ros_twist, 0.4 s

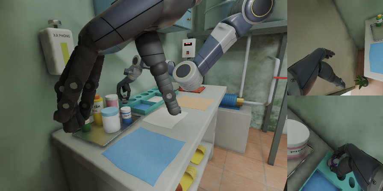R 567 -494 63, 0 0 -100, 87 -49 0, 22, tips 15 27 124, 24 64 125, 6 64 125, -10 43 56, -22 42 51. L 501 142 244, 0 0 -100, -100 0 0, 96, tips 15 12 123, 21 -106 124, 4 -106 125, -13 -107 122, -28 -104 102. Base. Camera 488 307 312, -4 -96 -29, -100 6 -5

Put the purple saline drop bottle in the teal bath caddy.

right_twist: {linear: {x: 0.000, y: 0.000, z: 0.000}, angular: {x: 0.00, y: 0.00, z: 0.00}}
right_gripper: {position: 0.029}
right_thumb: {thumb_x: -0.004, thumb_y: -0.050, thumb_z: 0.013}
right_index: {index_x: 0.004, index_y: 0.033, index_z: 0.007}
right_middle: {middle_x: 0.000, middle_y: 0.028, middle_z: 0.008}
right_ring: {ring_x: 0.000, ring_y: 0.000, ring_z: 0.000}
right_little: {little_x: 0.000, little_y: 0.000, little_z: 0.000}
left_twist: {linear: {x: 0.000, y: 0.000, z: 0.000}, angular: {x: 0.00, y: 0.00, z: 0.00}}
left_gripper: {position: 0.096}
left_thumb: {thumb_x: 0.000, thumb_y: 0.000, thumb_z: 0.000}
left_index: {index_x: 0.000, index_y: 0.000, index_z: 0.000}
left_middle: {middle_x: 0.000, middle_y: 0.000, middle_z: 0.000}
left_ring: {ring_x: 0.000, ring_y: 0.000, ring_z: 0.000}
left_little: {little_x: 0.000, little_y: 0.000, little_z: 0.000}
cmd_vel: {linear: {x: 0.000, y: 0.000}, angular: {z: 0.000}}
